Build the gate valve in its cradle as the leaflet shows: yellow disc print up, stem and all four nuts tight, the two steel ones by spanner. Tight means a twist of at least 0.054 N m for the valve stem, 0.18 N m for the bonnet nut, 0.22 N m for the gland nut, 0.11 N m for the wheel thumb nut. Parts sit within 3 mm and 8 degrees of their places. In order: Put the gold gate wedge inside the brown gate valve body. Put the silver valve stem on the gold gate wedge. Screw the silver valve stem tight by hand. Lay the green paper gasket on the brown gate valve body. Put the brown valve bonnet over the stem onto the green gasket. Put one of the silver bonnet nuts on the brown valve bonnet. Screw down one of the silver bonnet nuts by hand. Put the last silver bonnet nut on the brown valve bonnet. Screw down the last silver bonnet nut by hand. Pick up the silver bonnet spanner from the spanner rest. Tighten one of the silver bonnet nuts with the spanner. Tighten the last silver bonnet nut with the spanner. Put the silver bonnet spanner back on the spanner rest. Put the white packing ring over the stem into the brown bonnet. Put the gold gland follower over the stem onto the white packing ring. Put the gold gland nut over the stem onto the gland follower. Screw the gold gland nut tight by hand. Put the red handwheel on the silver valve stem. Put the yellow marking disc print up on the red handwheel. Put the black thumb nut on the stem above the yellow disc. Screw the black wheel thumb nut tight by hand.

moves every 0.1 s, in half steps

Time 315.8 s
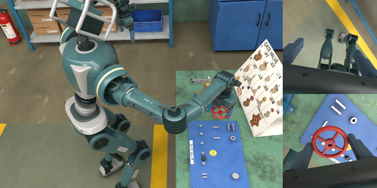C547 R571764466500600499574499433077e515708412 L461730582500600500554500416110e411694635

R487470595500464502500
R491470596502466500500
R491470596502464500500
R491468596500464500500
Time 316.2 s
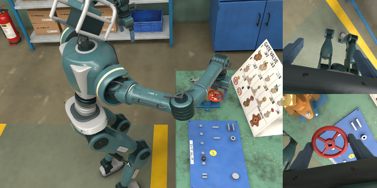C547 R568757486500600500590500455077e523703423 L461730582500600500554500416110e411694635

R491470596500464500500
R491470596500464500500
R493470594500466500500e525470573
R493474588502468500500
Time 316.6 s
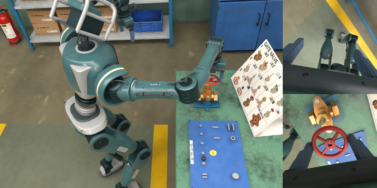C547 R566751507500600499598500480077e530698439 L461730582500600500554500416110e411694635

R494490568502474500500
R496510542500484500500
R499518518500492500500
R500518504
